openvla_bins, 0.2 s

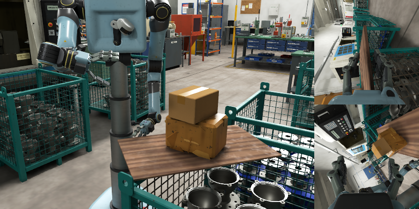R -159 -121 1045, 93 23 29, -37 73 58, 104. L -118 185 1526, -45 46 -77, 9 88 47, 40. Camera 1489, 0 -95 -31

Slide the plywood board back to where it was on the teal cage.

128 128 128 128 128 128 255 112 131 120 127 133 130 98
